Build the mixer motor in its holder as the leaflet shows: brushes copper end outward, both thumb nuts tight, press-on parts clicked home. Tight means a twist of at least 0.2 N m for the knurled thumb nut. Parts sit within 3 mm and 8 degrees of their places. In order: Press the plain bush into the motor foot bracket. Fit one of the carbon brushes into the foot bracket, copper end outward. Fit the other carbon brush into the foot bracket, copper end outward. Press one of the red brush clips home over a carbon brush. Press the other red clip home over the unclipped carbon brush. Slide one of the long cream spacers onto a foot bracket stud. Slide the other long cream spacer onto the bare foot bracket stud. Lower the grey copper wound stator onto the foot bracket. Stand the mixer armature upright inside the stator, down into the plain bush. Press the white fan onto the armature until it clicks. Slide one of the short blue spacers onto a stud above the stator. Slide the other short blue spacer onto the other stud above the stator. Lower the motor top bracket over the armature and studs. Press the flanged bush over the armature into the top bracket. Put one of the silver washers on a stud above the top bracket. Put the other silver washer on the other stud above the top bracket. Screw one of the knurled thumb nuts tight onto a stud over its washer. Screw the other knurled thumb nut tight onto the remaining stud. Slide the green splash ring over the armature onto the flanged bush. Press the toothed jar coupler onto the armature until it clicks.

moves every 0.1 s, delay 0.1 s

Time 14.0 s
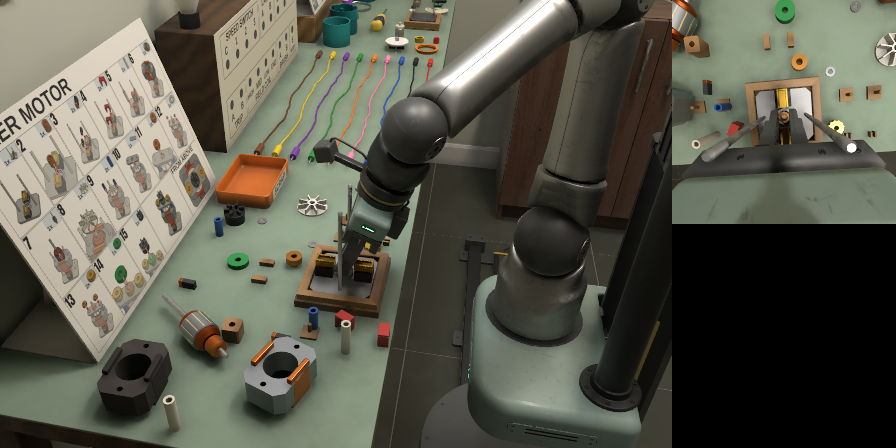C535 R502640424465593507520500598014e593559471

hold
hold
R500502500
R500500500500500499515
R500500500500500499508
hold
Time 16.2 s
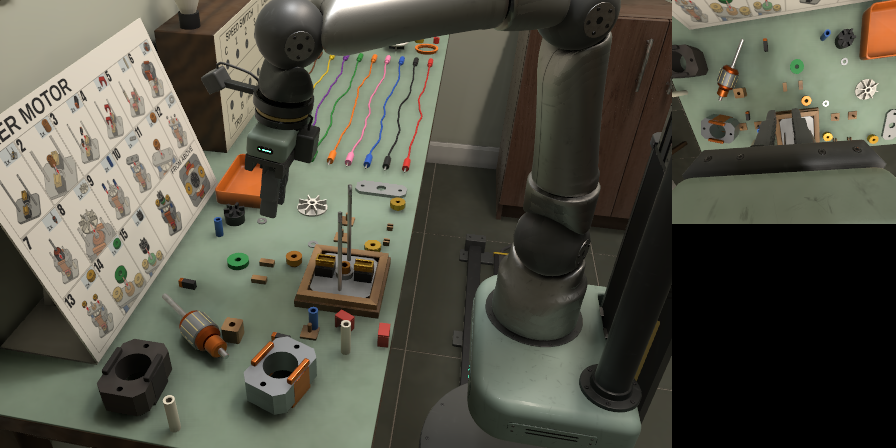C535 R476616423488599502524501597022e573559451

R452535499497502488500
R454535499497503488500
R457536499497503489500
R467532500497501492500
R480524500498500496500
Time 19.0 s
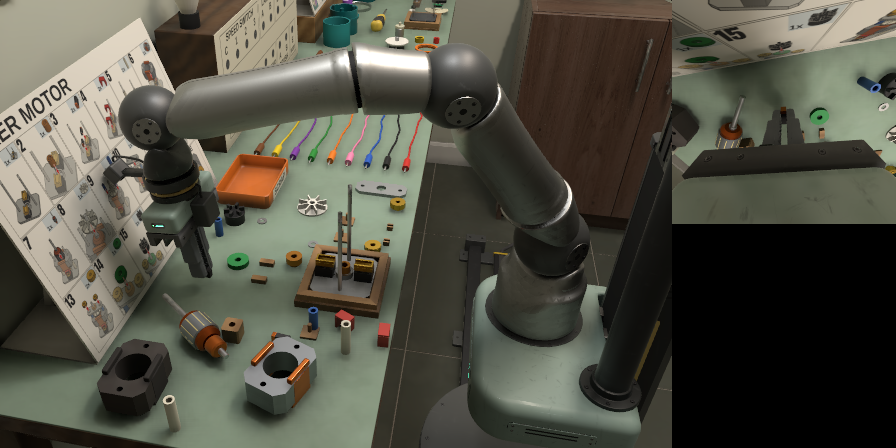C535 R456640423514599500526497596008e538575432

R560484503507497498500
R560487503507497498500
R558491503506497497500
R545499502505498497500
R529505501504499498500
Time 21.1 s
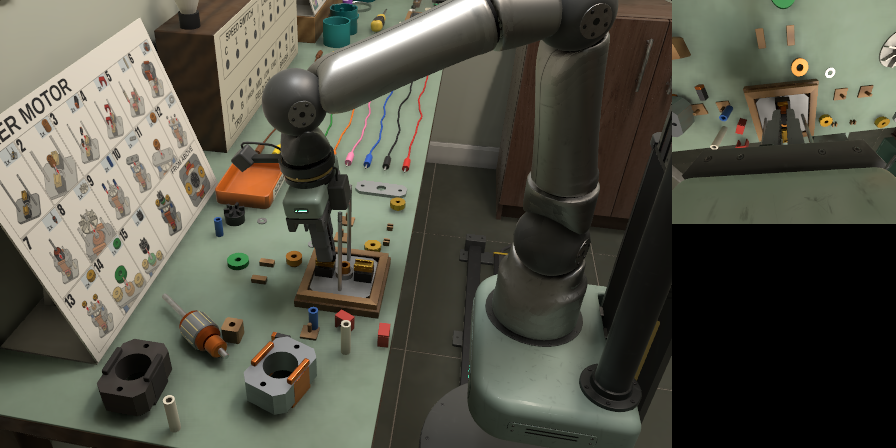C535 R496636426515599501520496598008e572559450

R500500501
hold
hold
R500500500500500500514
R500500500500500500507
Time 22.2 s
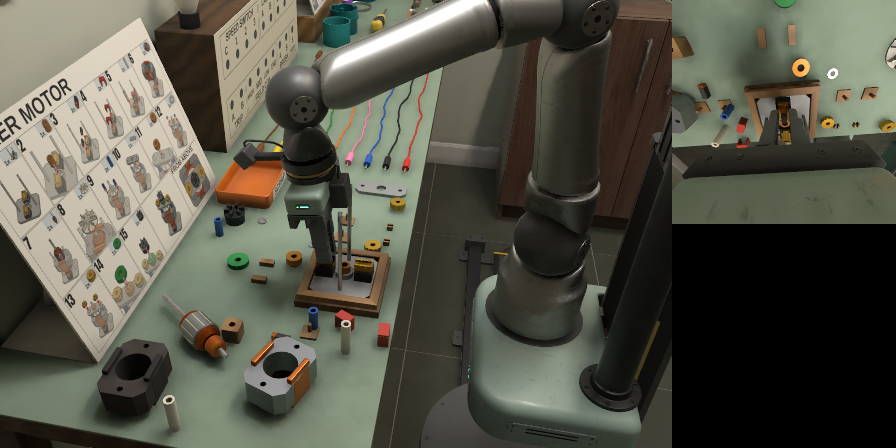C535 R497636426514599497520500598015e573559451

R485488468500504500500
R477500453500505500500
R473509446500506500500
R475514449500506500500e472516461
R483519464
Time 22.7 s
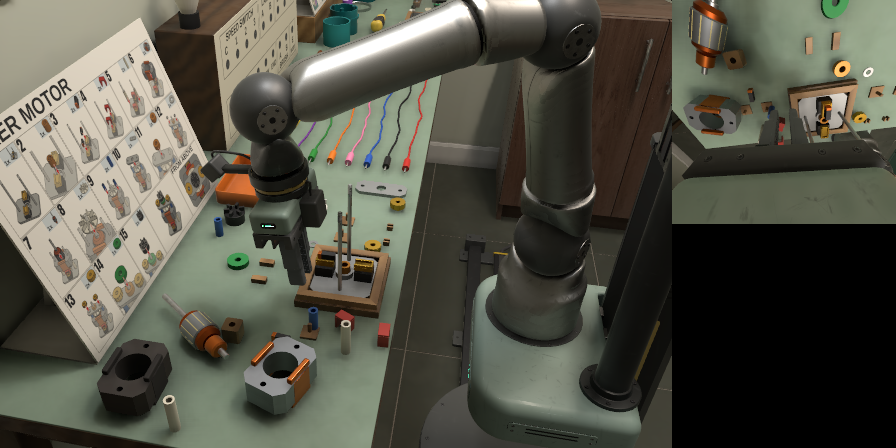C535 R487633407514599496527500596015e563562439

R492521481500502501500
R496513494
R499505498499500500500
R500500500
hold
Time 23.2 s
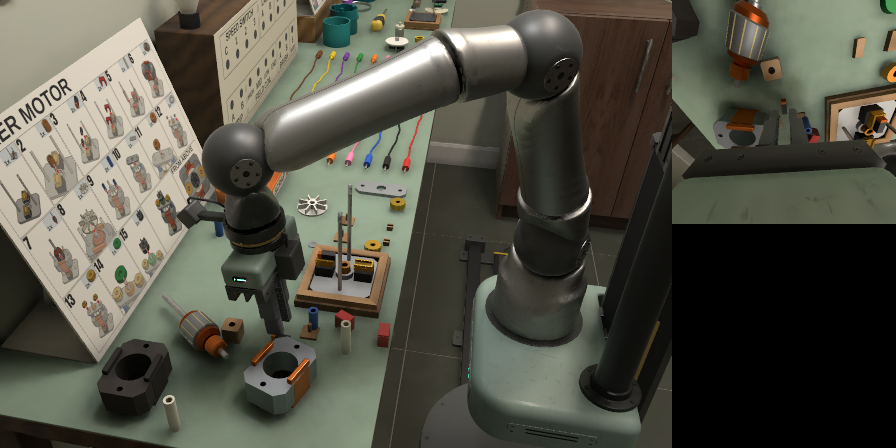C535 R482640396513599496531500595015e557566430

R500501500
R500507501
R500513501500501500500
R500514500
R501511500
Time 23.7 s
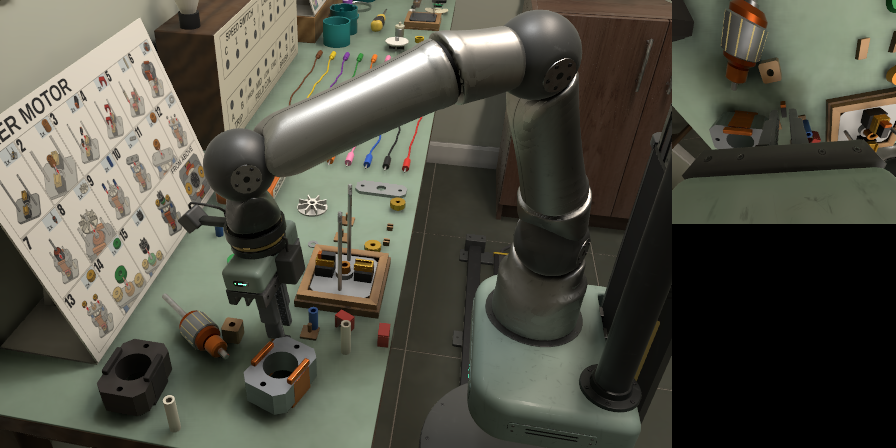C535 R482643396513599496531500595015e557566430

hold
R500501500
R500500500500500500492
hold
R500500500
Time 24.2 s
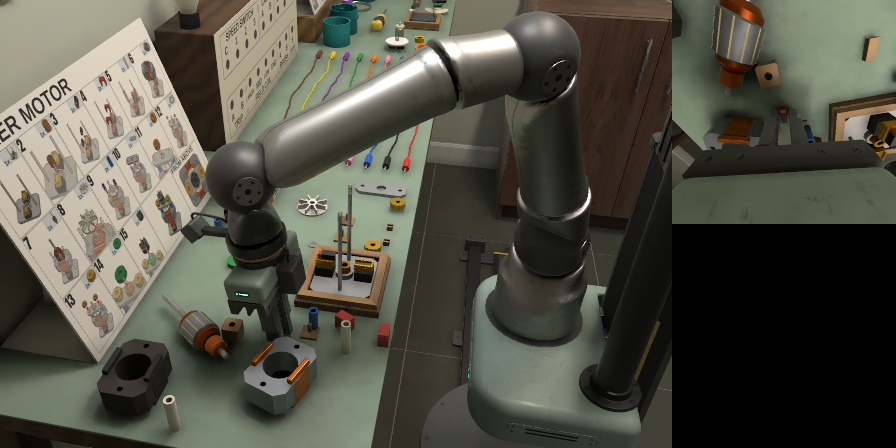C535 R483646396513599495532500595009e557567430

hold
hold
R500500500500500500497
R500500500500500500504
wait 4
R500487500500499501500
R501472501499495501500
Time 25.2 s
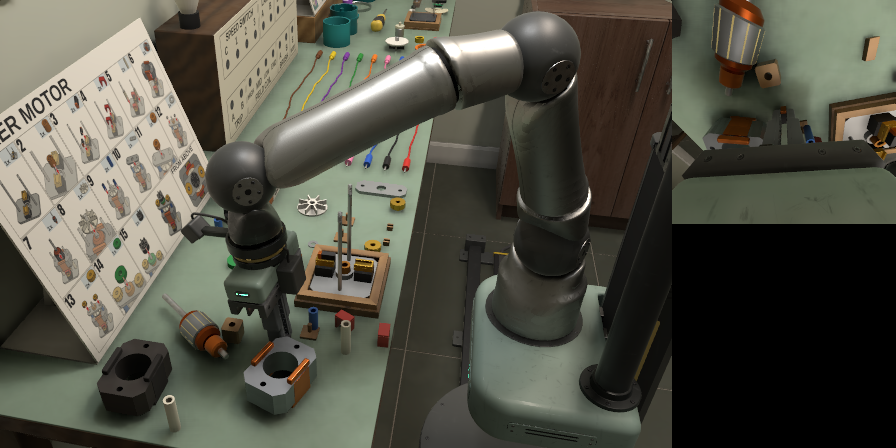C535 R483646396513599495532500595008e557567430

R505461504498485502500
R507457508497475503500
R510459510495467505500
R511464511495462506500
R512468512496459506500
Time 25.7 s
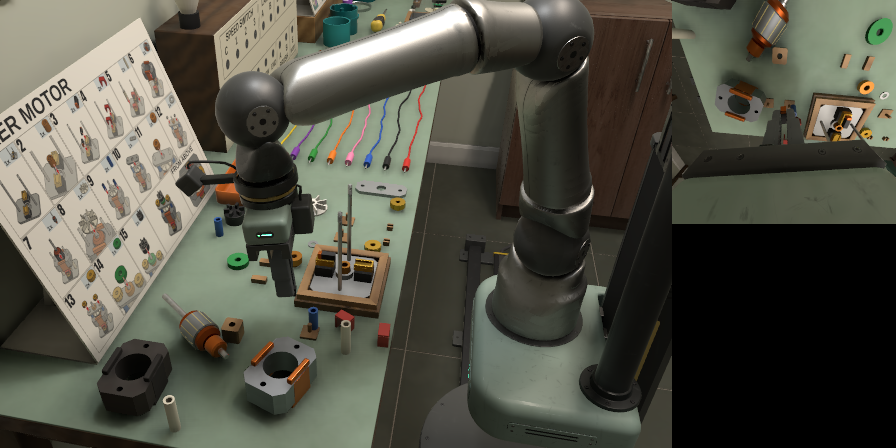C535 R485626399509599494496506600008e563563438

R512473512496457507500
R512477513497455507500
R513479514498454508500
R513482513498454508500
R513484514498454508500
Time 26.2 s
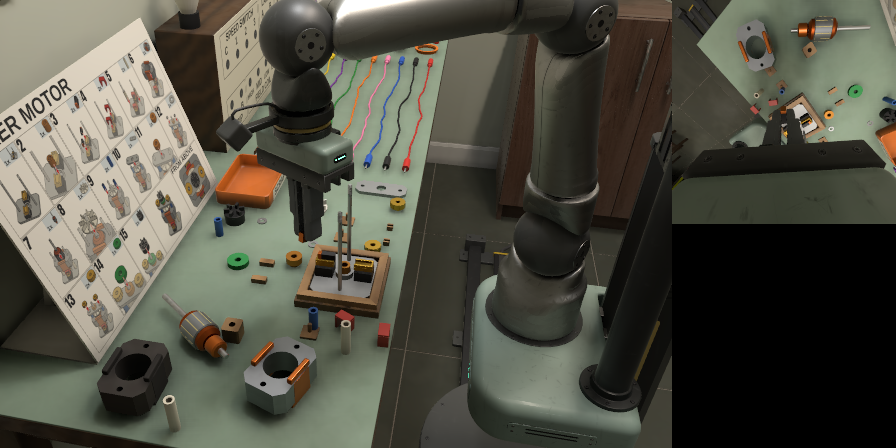C535 R492611406501600492422506562008e573559450

R513487513500453509500
R514490513501452510500
R514495513501452510500
R514499514502452510500e519500525
R514505514503452510500e517502528
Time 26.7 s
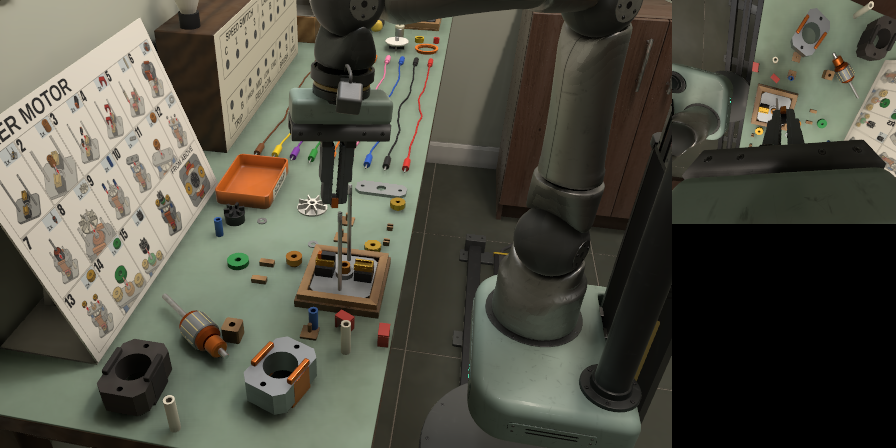C535 R500605414493599488404490476008e585558460

R513512513504453510500
R512521513504457510500
R511531512504461510500
R509542509504469508500
R506548506503478505500
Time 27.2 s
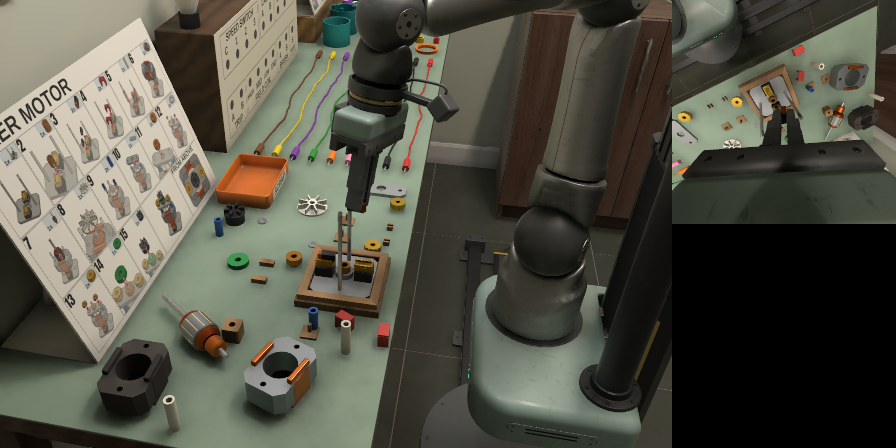C535 R507615421485598485459480411008e594560476

R503542504501488503500
R502531502500496502500
R501516500
R500505500
hold
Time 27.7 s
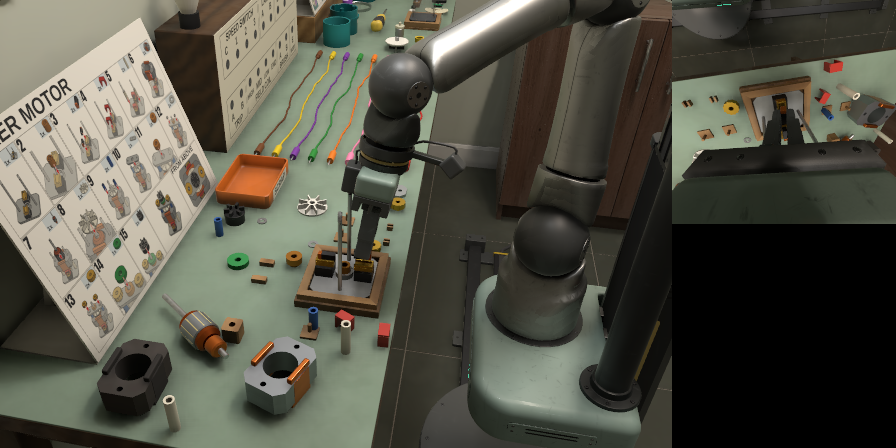C535 R509634423482597484480481404008e595560479

hold
R499502500
R499505500
R500504500500501500500
R500502501
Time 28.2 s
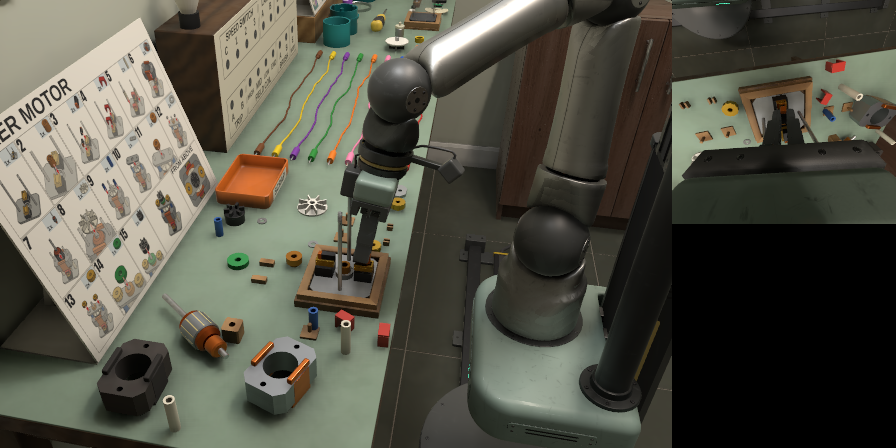C535 R508635423482597484480481404008e595560478

R500501502502500500500
R500501502505500500500
R500501500509500499500
R500502499511500497500
R501503499510500497500
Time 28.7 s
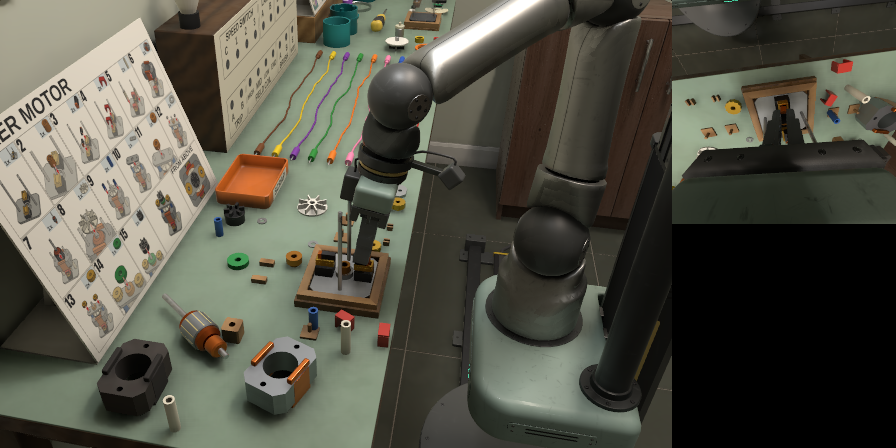C535 R508636423483598494479490403008e594560476

R501502499508500498500
hold
hold
hold
R500500500500500500514
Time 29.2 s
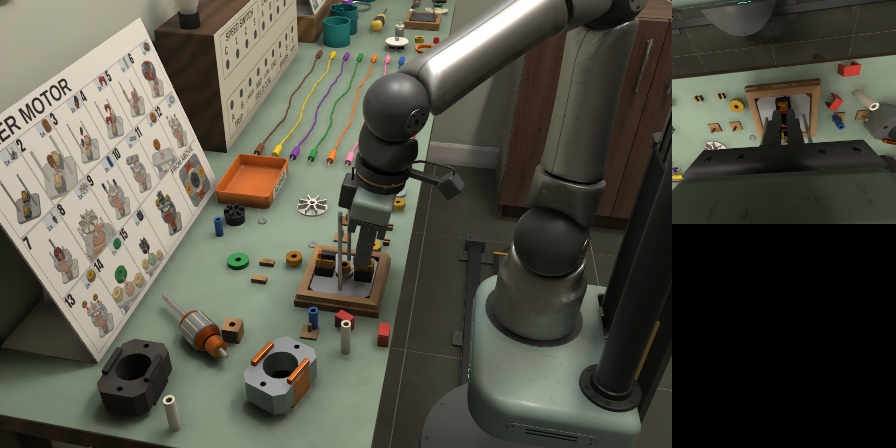C535 R509637423486599503479500402008e590559470

R500500500500500500507
hold
hold
hold
hold
R501491498
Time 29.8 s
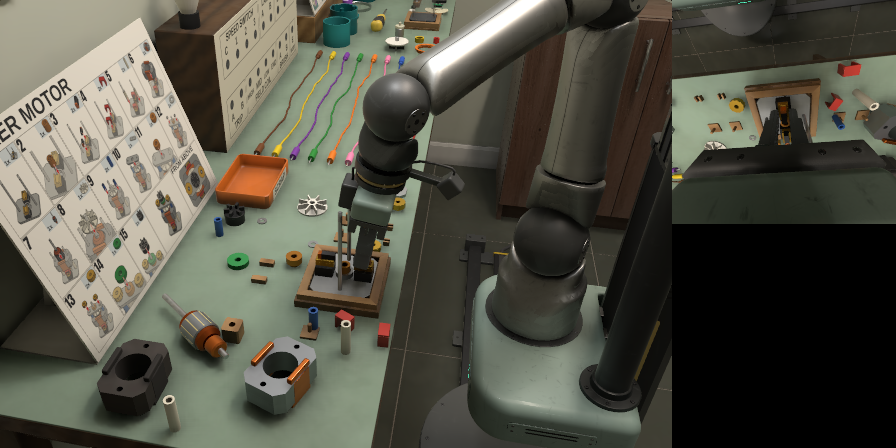C535 R509637423486599503479500402015e590559470

R502483492500499500517
R505488475500498500500
R509498458500498499507
R511506452500498499500
R511512454500498500500
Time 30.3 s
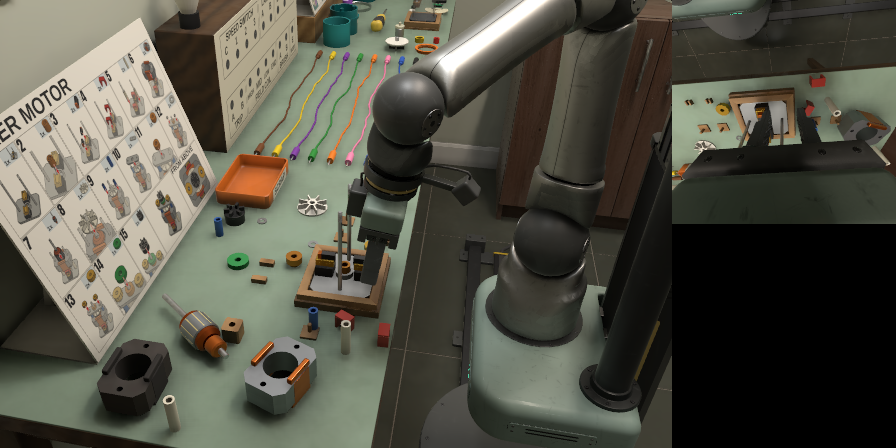C535 R512632410486599503481500402036e588558467

R508514466500498500500
R505512479
R502507491
hold
hold
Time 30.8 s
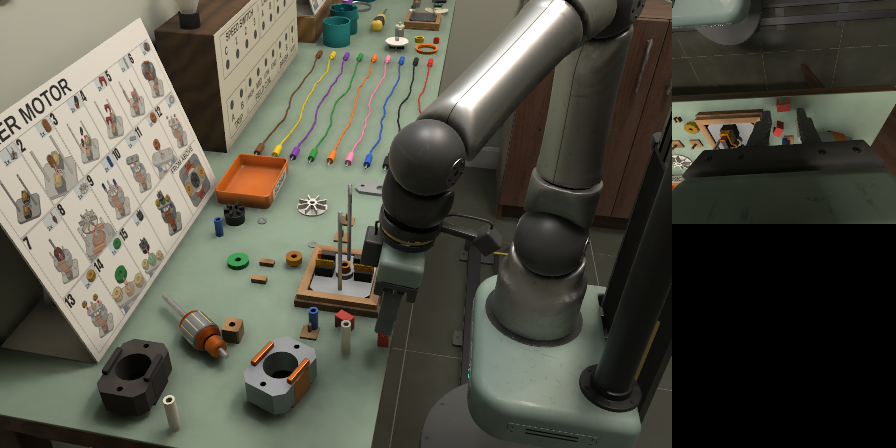C535 R515638397486599503483500401036e584558458

hold
R500510500500499500500
R499519501
R499518501500499500500
R500513500
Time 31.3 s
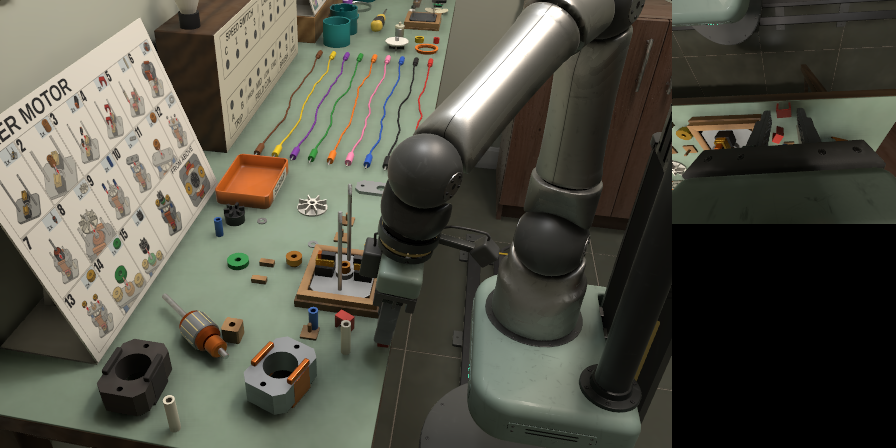C535 R515643397486599502484500401036e583558457

R500507500
hold
hold
R500500500500500500464
hold
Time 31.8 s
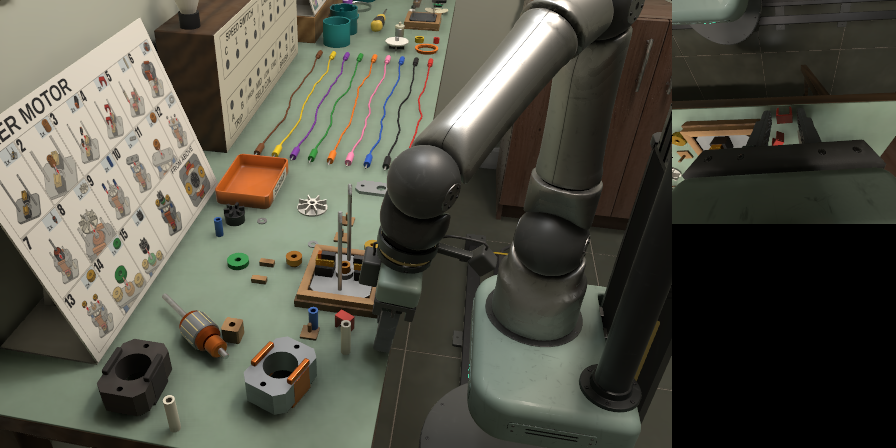C535 R515646397486599502485500401036e583558457

hold
hold
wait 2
R500490504
R498480511
R495473525500502500500
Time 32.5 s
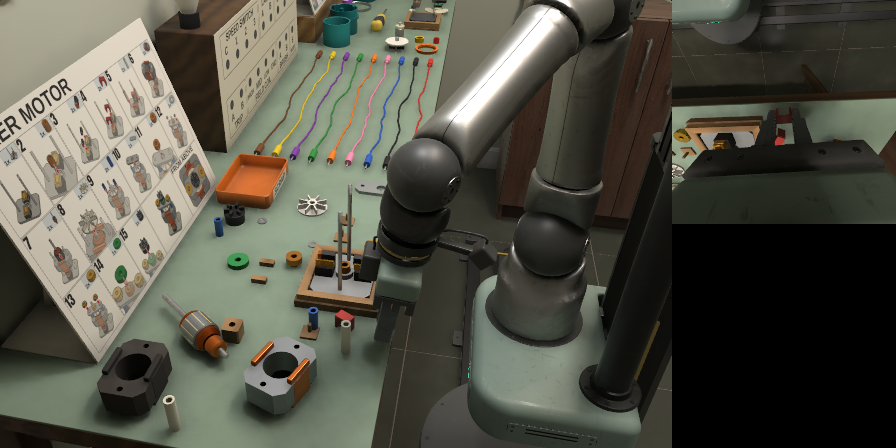C535 R515643398486599502485500401021e583558458

R492472538500503500500
R491476547500503500500e513502527
R490483546e511503524
R493497534501501499500e507502514
R496508518
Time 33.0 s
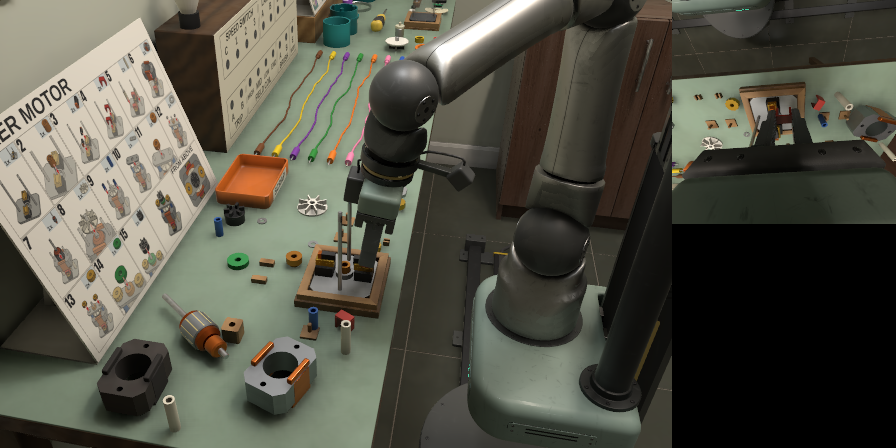C535 R510631420486599502481499402021e590559470

R498508507501501500500
R500503502
hold
hold
R500501500
R500503501499499500500
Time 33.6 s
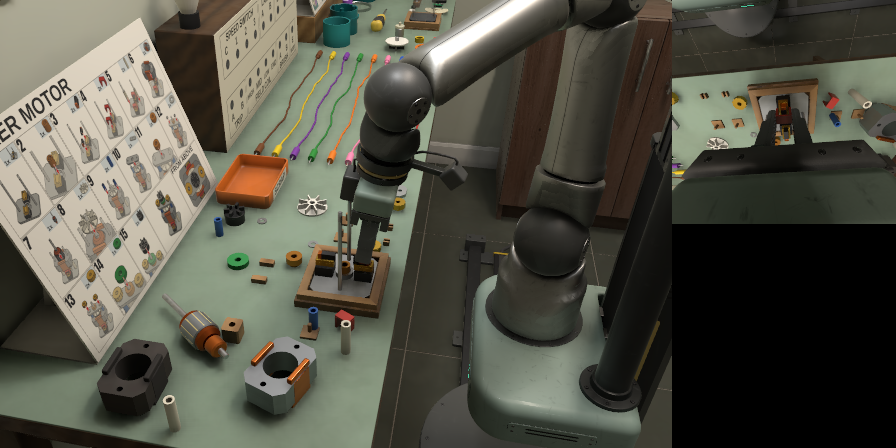C535 R509633423487599503480500402021e591559472

R499505501
R500506500
R500506499
R500506500
R500507500
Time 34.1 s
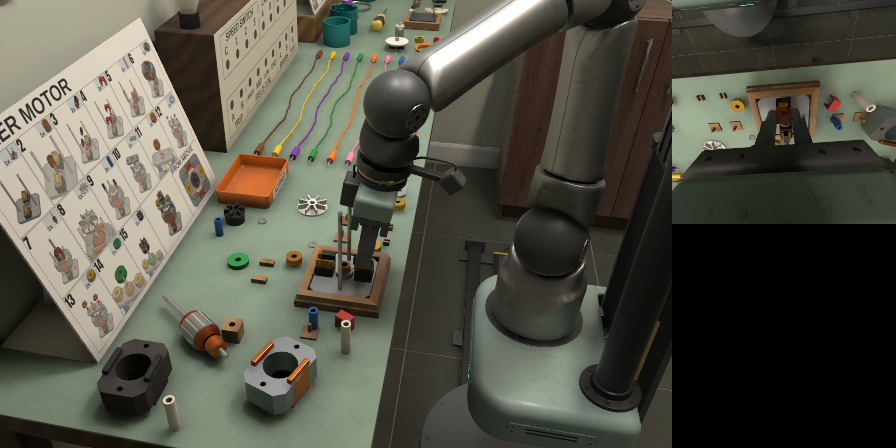C535 R509636423486599502481500402021e590559471

R500506500
R500504500
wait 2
R500502500
R500500500500500499515
R500500500500500499507
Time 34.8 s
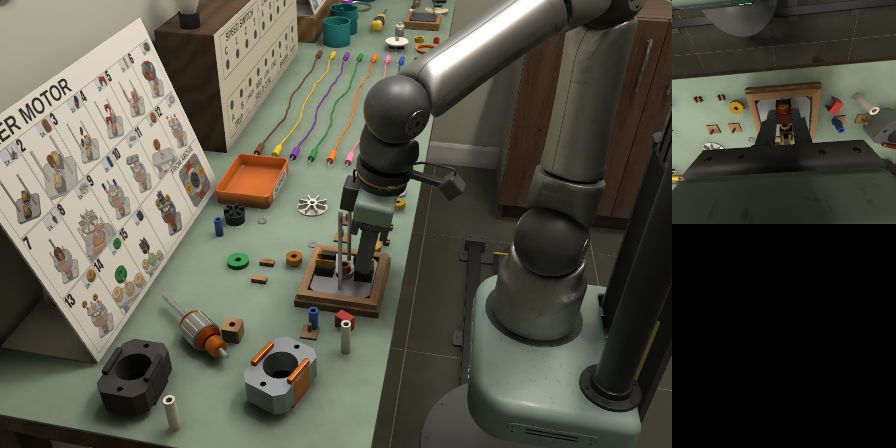C535 R509637423486599502481500402021e590559471

hold
hold
hold
hold
R500486500
R500470500500501500500
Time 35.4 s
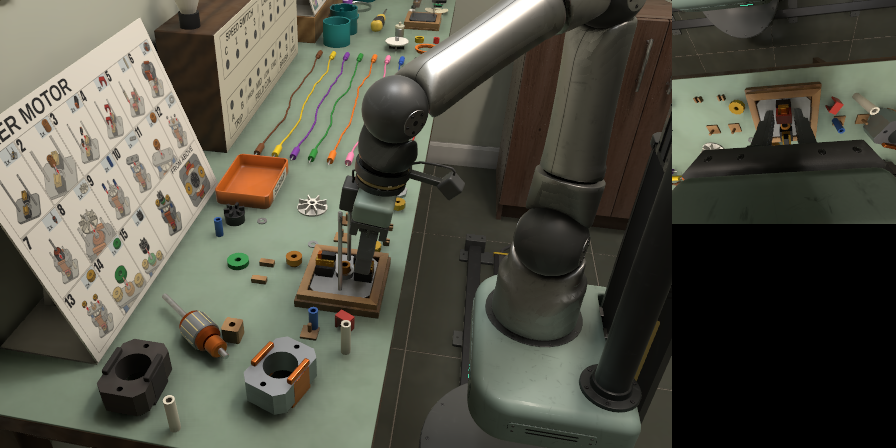C535 R509637423487599503481500402028e590559471

R499455499500504500500
R499446497499508500500
R498446494498516499500
R497452491498526498500
R495470486499537497500
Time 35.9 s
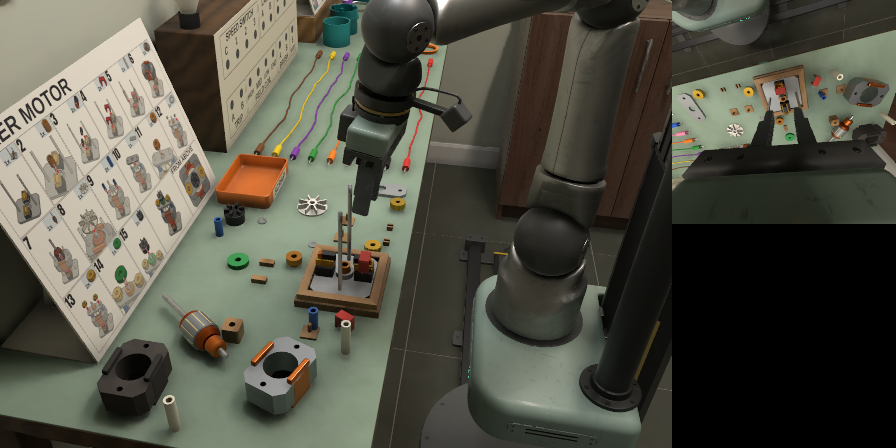C535 R509610421488599503462498408028e591559471

R495487484498546496500
R494504483499548497500
R494516484500547498500
R494524483501546498500
R495529484501545498500
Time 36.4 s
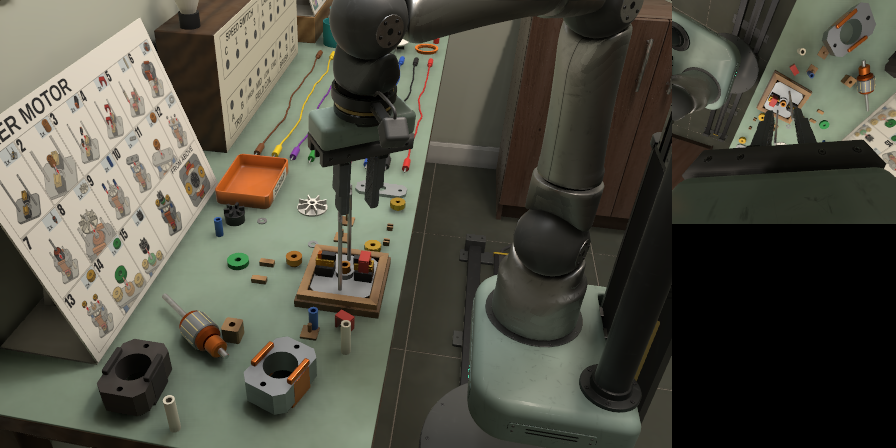C535 R506609413498600507405500469028e583558459

R495533485502543499500
R495536486502541499500
R496538487503538500500
R496539489504535500500
R498534491503525500500
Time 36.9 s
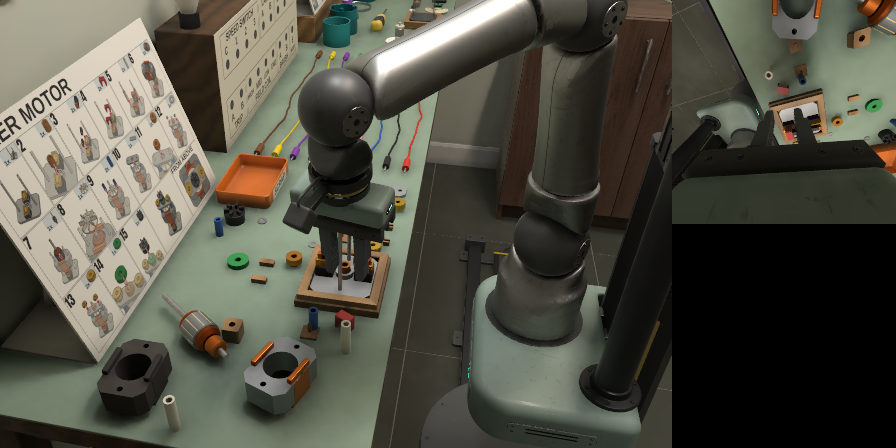C535 R503629405507599510411501546028e575559449

R499526495501515500500
R500514498500507500500
R499504499
hold
hold
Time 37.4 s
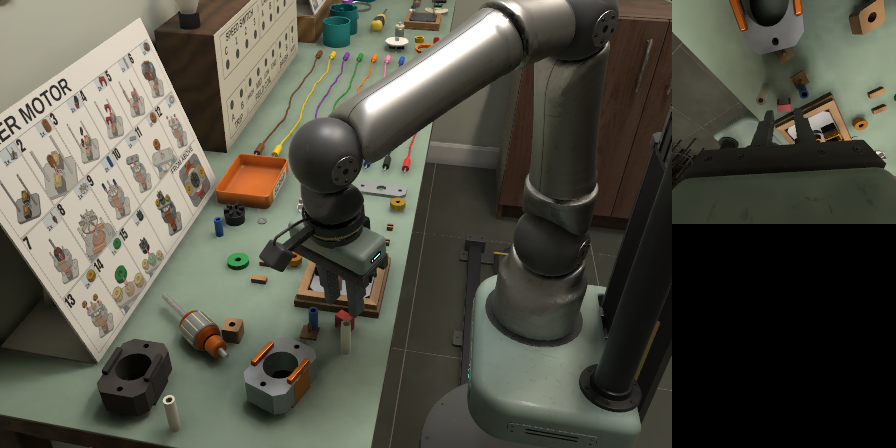C535 R503638402509599511422500563028e571560445

R500509500
R500518501500499500500
R500519501
R500513500
R500507500
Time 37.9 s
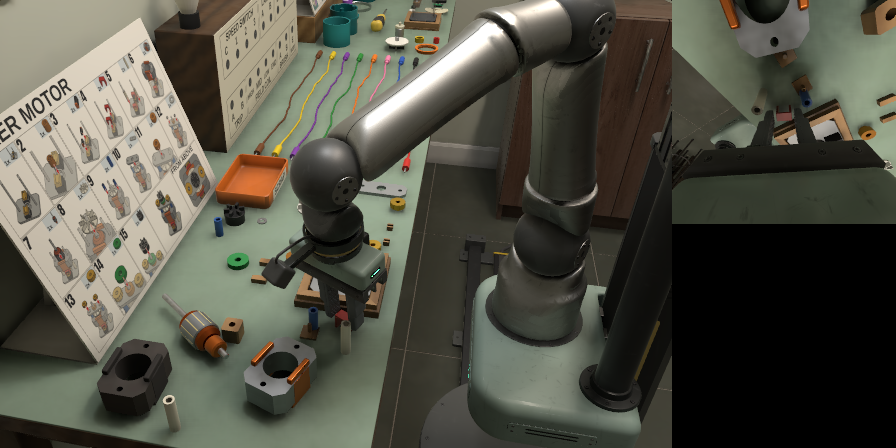C535 R503645403509599511422500562028e570560444

hold
hold
R500500500500500500472
hold
hold
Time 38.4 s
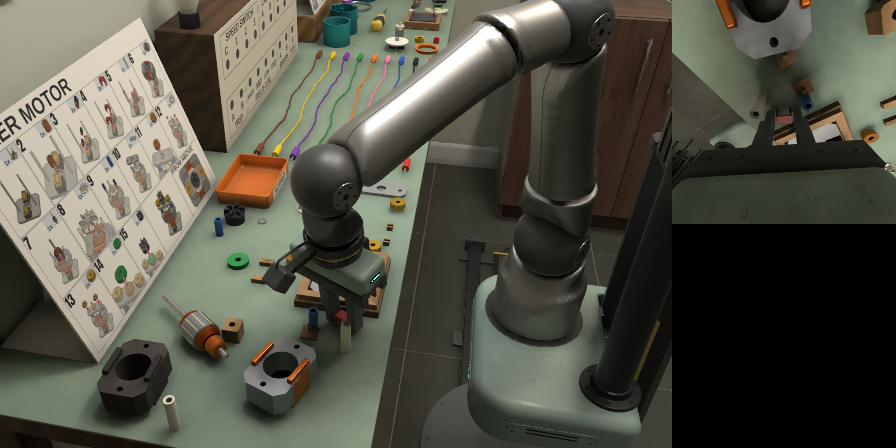C535 R503646403509599511422500562021e570560443

hold
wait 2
R500486500
R499470500500501500500
R499455502500503501500
R499445504500506501500
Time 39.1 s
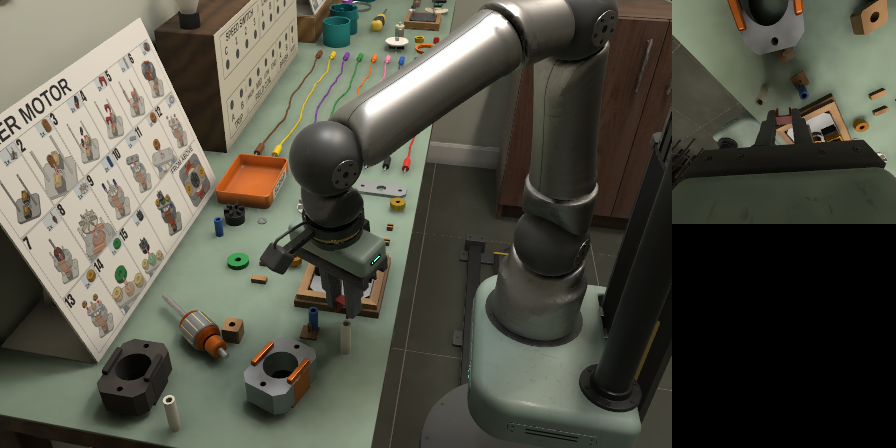C535 R502637403509599511423500563021e571560445

R498442508500511500500
R496444512500516500500
R495451518499524500500
R494461523499531500500
R492479527500537500500
